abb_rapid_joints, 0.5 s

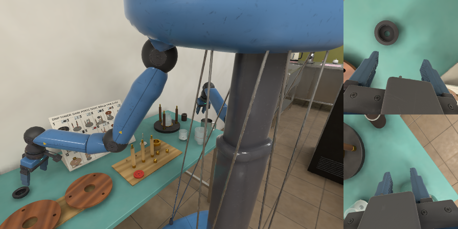R joints 5 10 105 1 -92 -1, 566 -256 146, 38 -2 -93, -6 -100 0, 37. L joints 66 23 75 2 -78 -5, 321 734 85, 17 29 -94, 87 -49 0, 84. Torso joints 662. Base. Camera -473 399 662, 84 -35 -41, -37 -93 1
T_ROB_R: MoveAbsJ [5.1,9.9,104.6,0.8,-92.5,-1.3], vmax, fine, tool0;
T_ROB_R: g_MoveTo 36.9;
T_ROB_L: MoveAbsJ [65.9,23.2,74.9,2.1,-78.4,-5.3], vmax, fine, tool0;
T_ROB_L: g_MoveTo 83.9;
Set_torso [661.8];
Set_base [0.0,0.0,0.0];

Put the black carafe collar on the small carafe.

T_ROB_L: MoveAbsJ [68.2,32.4,55.1,-0.2,-67.6,0.0], vmax, fine, tool0;
